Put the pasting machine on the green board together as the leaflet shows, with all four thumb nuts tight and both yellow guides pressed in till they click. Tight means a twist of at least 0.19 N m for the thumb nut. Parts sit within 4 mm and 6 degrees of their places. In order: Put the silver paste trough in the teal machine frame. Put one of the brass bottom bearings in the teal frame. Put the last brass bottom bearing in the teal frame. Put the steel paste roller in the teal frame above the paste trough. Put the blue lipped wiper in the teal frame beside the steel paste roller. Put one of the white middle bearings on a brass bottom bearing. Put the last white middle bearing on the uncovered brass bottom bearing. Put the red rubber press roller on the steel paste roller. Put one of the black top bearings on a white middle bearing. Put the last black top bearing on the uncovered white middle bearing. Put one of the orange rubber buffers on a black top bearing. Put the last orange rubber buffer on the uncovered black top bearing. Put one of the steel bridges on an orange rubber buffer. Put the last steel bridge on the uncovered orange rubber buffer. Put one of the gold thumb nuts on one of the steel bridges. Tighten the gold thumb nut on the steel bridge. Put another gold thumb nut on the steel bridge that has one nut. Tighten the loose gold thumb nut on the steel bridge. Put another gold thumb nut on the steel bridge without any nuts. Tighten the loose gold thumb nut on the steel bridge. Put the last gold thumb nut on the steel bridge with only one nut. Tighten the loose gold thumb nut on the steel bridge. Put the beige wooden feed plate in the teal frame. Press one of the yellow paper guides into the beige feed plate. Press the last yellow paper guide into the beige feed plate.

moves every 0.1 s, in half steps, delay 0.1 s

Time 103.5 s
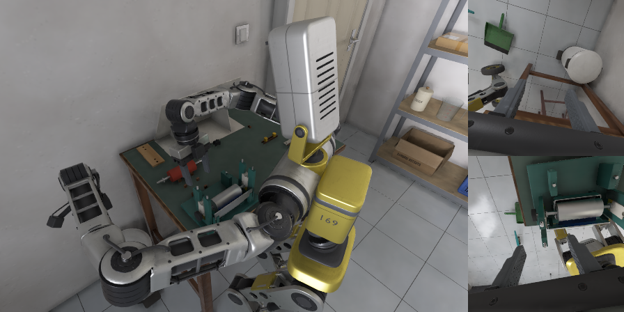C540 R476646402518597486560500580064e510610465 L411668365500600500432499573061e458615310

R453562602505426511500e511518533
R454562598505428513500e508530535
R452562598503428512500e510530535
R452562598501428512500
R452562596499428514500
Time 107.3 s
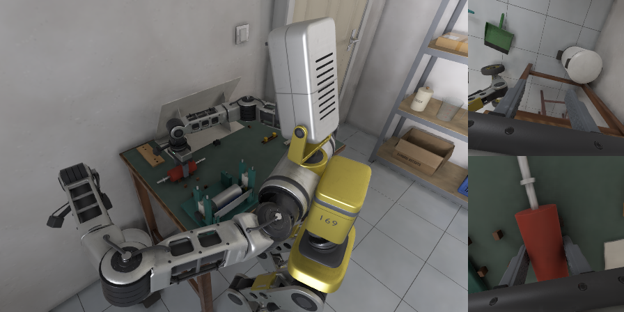C540 R450693455500600500433500574049e517632483 L411668365500600500432500573061e458615310

R538430464
R556430447e514462518
R567430437e514460516
R573432433498498498500e513460511
R574432431
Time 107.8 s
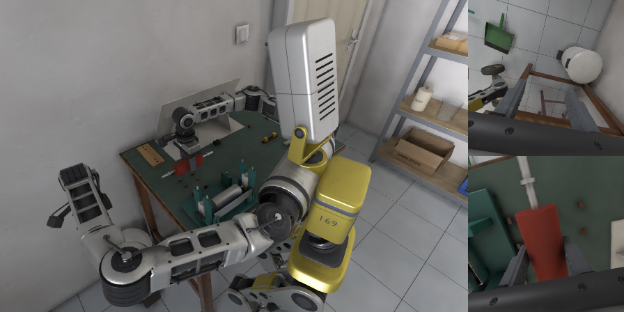C540 R462675445499600500433499574049e520623487 L411668365500600500432500573061e458615310

R576434429
R576434427500500500500
R578436428500498500500
R578444426
R576466425e489466473
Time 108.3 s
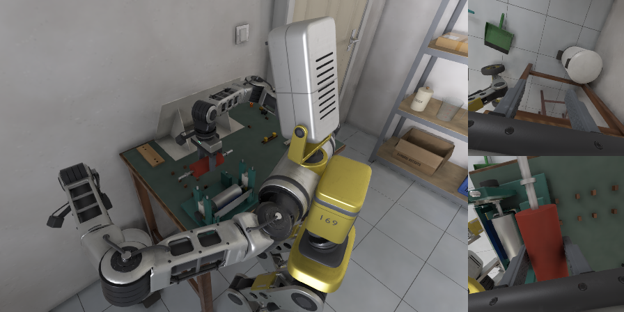C540 R482658426499600500432500573049e521613486 L411668365500600500432500573061e458615310

R572492431
R547520455
R520536482
R504528496
R500508498
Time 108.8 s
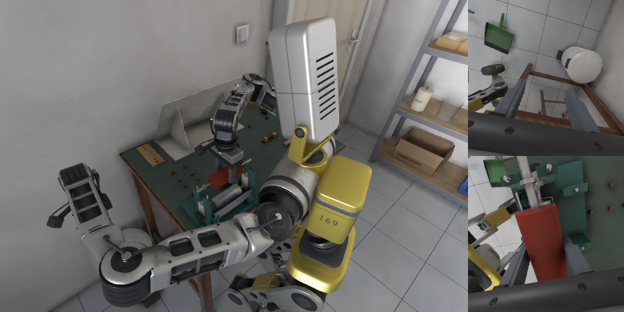C540 R497658412500600500432500573049e518610481 L411668365500600500432500573061e458615310

hold
hold
R500514502
R502530504500498500500
R502544504
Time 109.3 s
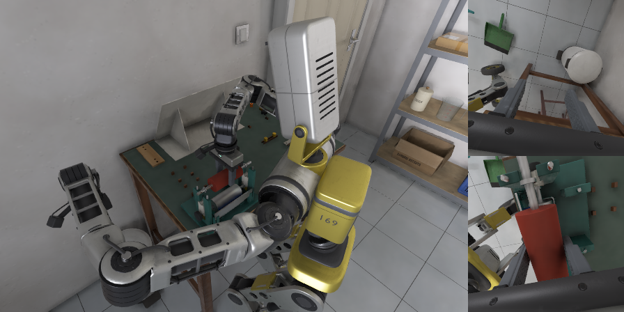C540 R497660412500600500432500573049e518612481 L411668365500600500432499573061e458615310

R502548502
R502540500
R502528498
R500518498
R500512500
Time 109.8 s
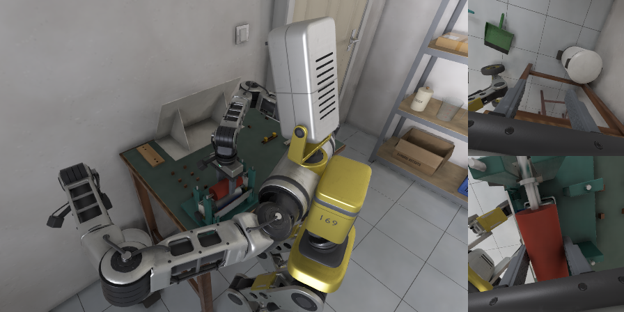C540 R497672413500600500431500573049e517618482 L411668365500600500432500573061e458615310

hold
R500502500502500498500
hold
hold
R500504502502500498514
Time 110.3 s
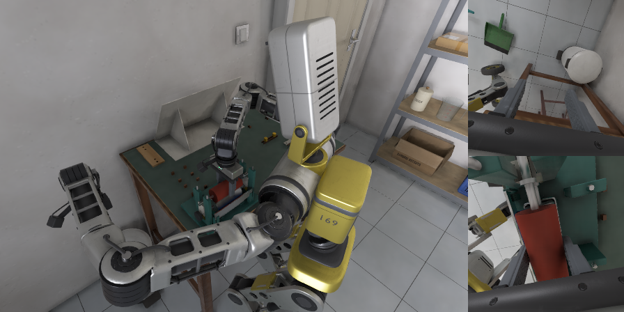C540 R497673413499600499431500573049e517619482 L411668365500600500432500573061e458615310

R500504502502500498511
R500504500
hold
R502500500500500500500
hold
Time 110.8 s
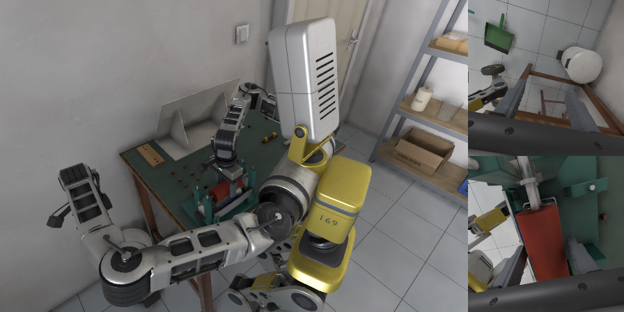C540 R497674413500600500431500573060e517619482 L411668365500600500432500573061e458615310

hold
hold
R500474500
R500446502
R502422516500504500500
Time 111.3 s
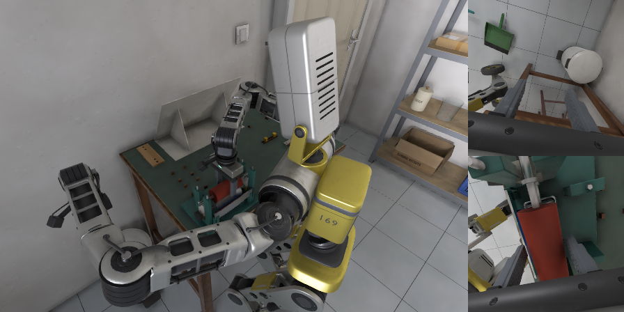C540 R497670413500600500431500573060e517618482 L411668365500600500432500573061e458615310

R510412535500508502500e533452530
R521432569498516502500e556466556
R528462595498522504473
R531486612498526504500
R532500614498526504500
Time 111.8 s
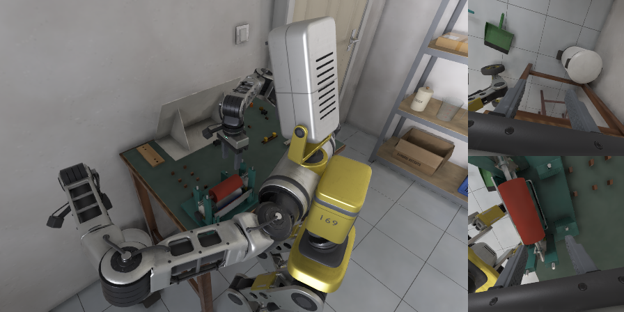C540 R502653430497600498442500581042e529610494 L411668365500600500432500573061e458615310

R534510614498526504500
R532514614498526504500
R532518614498528504500
R533520612500528502500
R533522612500526504500e621526519
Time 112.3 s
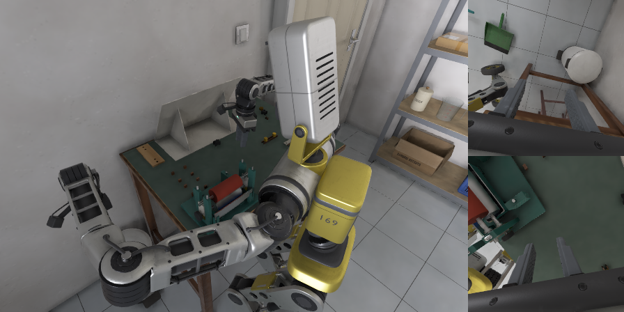C540 R510656458493600497462500592033e560618512 L411668365500600500432500573061e458615310

R531524612500526504500e618522508
R533526612500526504500e609520497
R530526614502526504500
R532526614502526504500
R533526612502526504500
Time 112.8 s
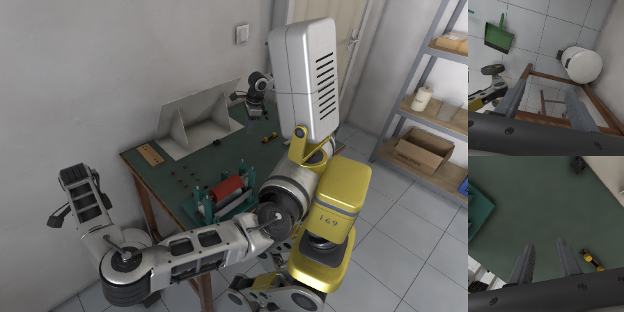C540 R519663491488599498488500599033e591624514 L411668365500600500432500573061e458615310

R531526612501526506500
R531526612501526506500
R533528612502526504500
R533528612502526504500
R530526614502526504500
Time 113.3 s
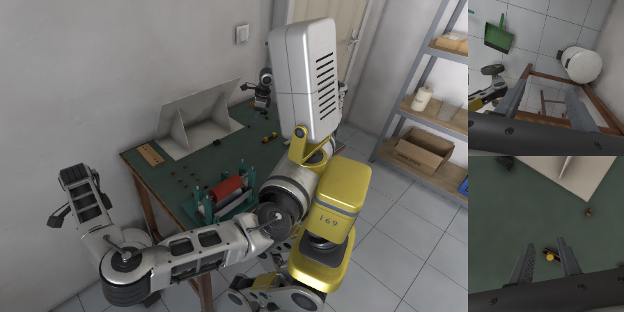C540 R527670519484599501510500600033e607627509 L411668365500600500432499573061e458615310

R530526614502526504500
R531526612504526504500
R531526612503526506500
R530528614503526506500
R530528614504526504500
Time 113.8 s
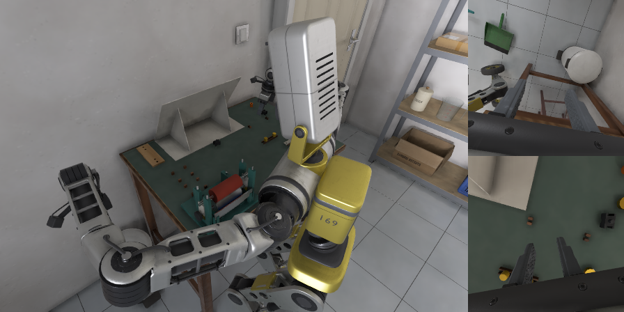C540 R537678553480598507536500593033e608628509 L411668365500600500432499573061e458615310

R529526610504526504500
R525522603504524504500e456502518
R520518582504520502500e458500516
R512512558502514502500e463502510
R503506528e479502506
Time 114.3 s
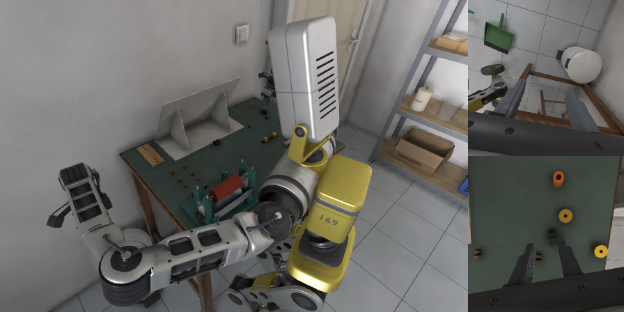C540 R544684579479597514555500584033e599629512 L411668365500600500432500573061e458614310

R497502510502502500500
hold
hold
hold
hold
